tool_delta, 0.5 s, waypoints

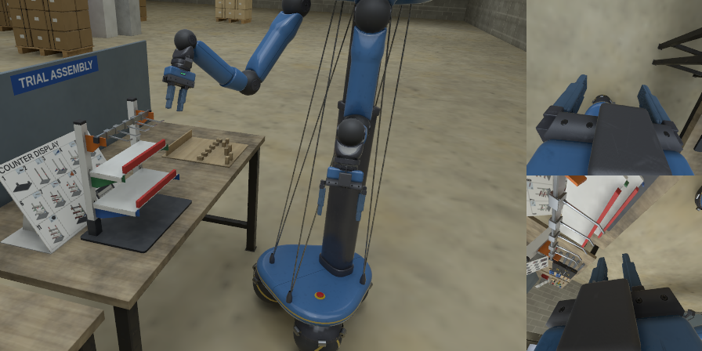R -278 399 1367, -12 89 -45, 80 35 48, 30. L 234 574 1002, -9 94 -34, -98 -3 18, 94. Base. Camera 1537, 2 42 91, 100 -4 0

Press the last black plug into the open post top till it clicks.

R428458498484533447500 L500500500 B500500500
